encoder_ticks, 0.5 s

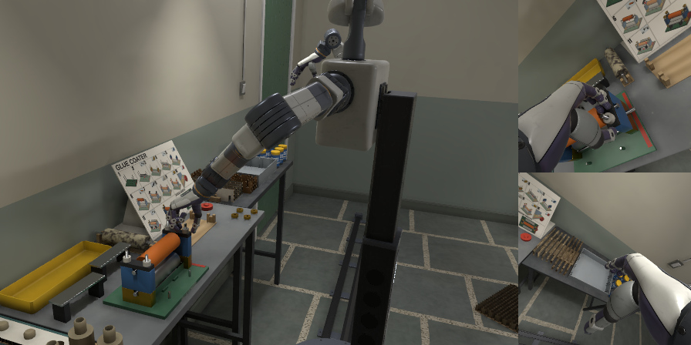R joints 2 69 52 131 86 -112 26, 340 -422 515, 0 0 -100, 100 0 0, 96, tips 15 -12 123, 21 106 124, 4 106 125, -13 107 122, -28 104 102. L joints 36 88 -78 118 17 -36 80, 417 419 146, 2 1 -100, -99 -13 -2, 33, tips 15 -23 124, 24 -71 125, 6 -71 125, -10 -42 65, -21 -39 59. Torso joints 904. Base. Camera -241 1412 701, 37 -88 -30, -91 -40 4
2067,2838,2637,3537,3031,776,2341,96,15,-12,123,21,106,124,4,106,125,-13,107,122,-28,104,102,2457,3044,1163,3389,2243,1634,2961,33,15,-23,124,24,-71,125,6,-71,125,-10,-42,65,-21,-39,59,904,0,0,2048

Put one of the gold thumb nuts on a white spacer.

2067,2838,2636,3536,3030,777,2341,96,15,-12,123,21,106,124,4,106,125,-13,107,122,-28,104,102,2483,3060,1196,3455,2303,1541,2960,34,15,-22,124,24,-71,125,6,-71,125,-10,-40,66,-21,-39,60,904,0,0,2048
